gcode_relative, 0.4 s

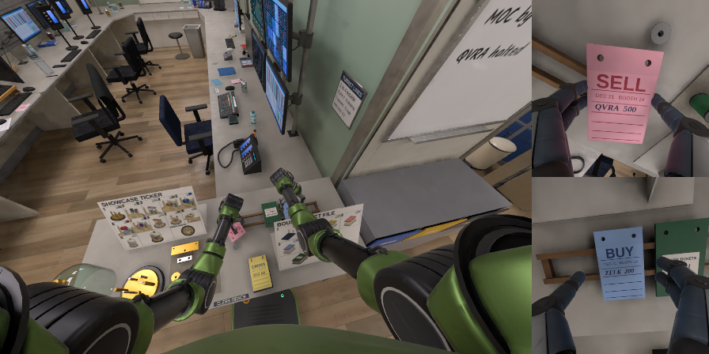R 549 -195 83, -23 -3 -97, -11 99 0, 98, tips 0 -58 145, 12 57 147, -12 57 147. L 462 139 56, 7 -11 -99, -50 85 -13, 82, tips 0 50 145, 12 -49 146, -12 -49 147. Base. Camera 108 -7 989, 58 -5 -81, -9 -100 0

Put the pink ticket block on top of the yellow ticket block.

T1 G91 G1 X-0.4 Y0.1 Z0.2 A0.0 B0.0 C0.0 S98.3
T2 G91 G1 X-53.4 Y-15.1 Z17.9 A-11.4 B-1.8 C31.3 S67.1
